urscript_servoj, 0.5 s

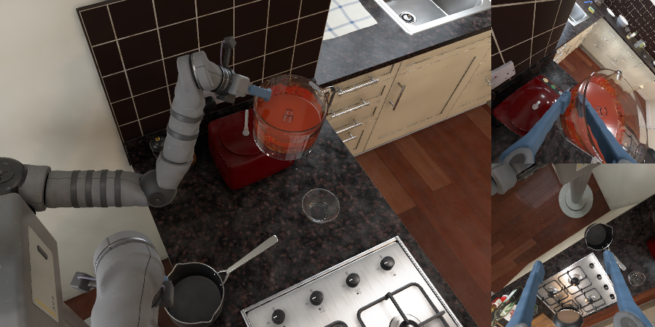R joints 146 46 -96 105 -99 144 -155, 337 -214 426, 0 0 -100, 28 96 0, 124. L joints 76 -14 18 87 97 137 -35, 720 290 371, 73 16 -67, 51 -78 37, 11. Camera 405 -459 1248, 19 52 -83, 95 -31 3
servoj([2.5472, 0.8033, -1.6769, 1.8388, -1.7313, 2.5213, -2.6979]) # right
rq_move(0) # right
servoj([1.3290, -0.2520, 0.3217, 1.5267, 1.6891, 2.3836, -0.6088]) # left
rq_move(232) # left

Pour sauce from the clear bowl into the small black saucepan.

servoj([2.5477, 0.8036, -1.6757, 1.8398, -1.7303, 2.5217, -2.6964]) # right
servoj([1.2322, -0.2271, 0.2344, 1.5504, 2.0082, 2.4539, -0.7725]) # left
rq_move(255) # left
